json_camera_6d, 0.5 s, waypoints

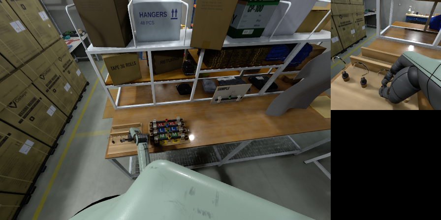R -301 237 943, -49 62 61, -12 -74 66, 0, tips 19 41 148, 22 66 150, 8 52 87, -13 49 77. Base. Head -69 49. Camera 911, 0 -66 -75
{"arm": {"position": [-0.301, 0.237, 0.943], "rotation": [-0.861, -0.248, -0.444, -0.124, -0.744, 0.656], "gripper": 0.000, "thumb": [0.019, 0.041, 0.148], "index": [0.022, 0.066, 0.150], "middle": [0.008, 0.052, 0.087], "ring": [-0.013, 0.049, 0.077]}, "base": [0.000, 0.000, 0.000], "head": [-1.200, 0.851]}

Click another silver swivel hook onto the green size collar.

{"arm": {"position": [-0.300, 0.204, 0.906], "rotation": [-0.861, -0.248, -0.445, -0.124, -0.744, 0.656], "gripper": 0.000, "thumb": [0.020, 0.052, 0.145], "index": [0.024, 0.054, 0.146], "middle": [0.008, 0.053, 0.079], "ring": [-0.013, 0.050, 0.071]}, "base": [0.000, 0.000, 0.000], "head": [-1.200, 0.851]}
